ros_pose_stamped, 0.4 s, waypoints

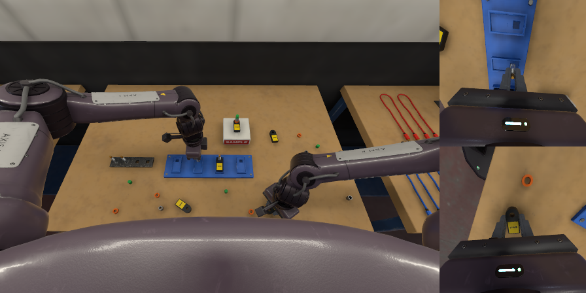R 258 -196 18, -1 0 -100, 85 53 0, 28. L 451 90 66, 0 0 -100, 100 -1 0, 8. Base. Head 0 60. Camera 123 -1 702, 50 0 -86, 0 -100 0
right_pose: {position: {x: 0.2582, y: -0.1956, z: 0.0182}, orientation: {x: -0.483, y: -0.875, z: 0.000, w: 0.003}}
right_gripper: {position: 0.0277}
left_pose: {position: {x: 0.4507, y: 0.0895, z: 0.0655}, orientation: {x: -0.709, y: -0.705, z: 0.000, w: 0.001}}
left_gripper: {position: 0.0082}
base: {forward: 0.0000, left: 0.0000, turn_left: 0.000}
head: {pan: 0.001, tilt: 1.039}

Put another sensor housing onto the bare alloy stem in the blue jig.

right_pose: {position: {x: 0.2588, y: -0.1947, z: 0.0184}, orientation: {x: -0.483, y: -0.876, z: -0.002, w: 0.000}}
right_gripper: {position: 0.0005}
left_pose: {position: {x: 0.4507, y: 0.0896, z: 0.0587}, orientation: {x: -0.709, y: -0.705, z: 0.001, w: 0.000}}
left_gripper: {position: 0.0000}
base: {forward: -0.0003, left: -0.0002, turn_left: 0.000}
head: {pan: 0.003, tilt: 1.038}
